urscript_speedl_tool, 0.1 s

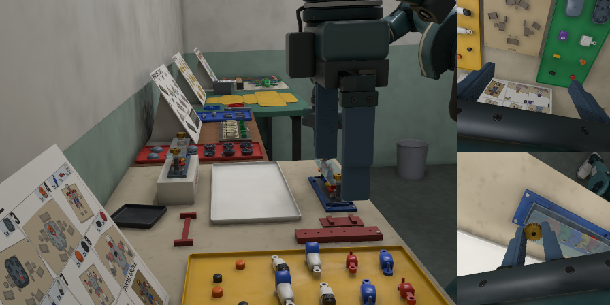R 239 347 1246, 0 100 0, 65 0 -76, 23. L 93 124 414, 0 100 0, -1 0 -100, 110. Base. Camera 429, -1 26 97, 100 4 0

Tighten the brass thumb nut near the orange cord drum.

speedl(in_tool([0.000, 0.000, 0.000, 0.00, 0.00, 0.00]), a=5) # right
rq_move(255) # right
speedl(in_tool([0.000, 0.000, 0.000, 0.00, 0.00, 0.00]), a=5) # left
rq_move(0) # left
set_base([0.000, 0.000, 0.00])
